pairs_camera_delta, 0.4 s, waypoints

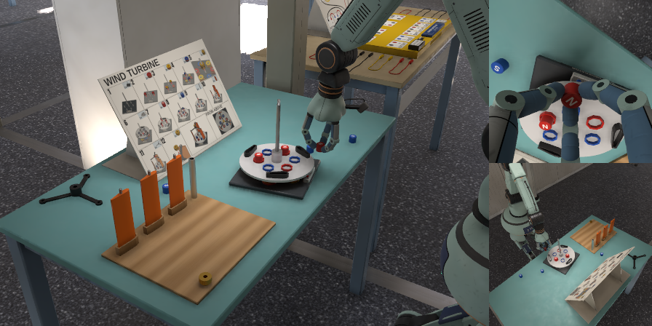R 199 -50 1308, -6 80 59, -50 49 -71, 17, tips 0 -16 147, 15 9 146, -14 8 147. Base. Camera 713, 0 -86 -50

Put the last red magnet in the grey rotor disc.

position x=-64 y=+26 z=-41 rotation rx=-0.3 ry=-0.1 rz=+0.1 grip=-15 thumb thumb_x=+0 thumb_y=+9 thumb_z=-4 index index_x=-10 index_y=-5 index_z=-5 middle middle_x=+11 middle_y=-7 middle_z=-6
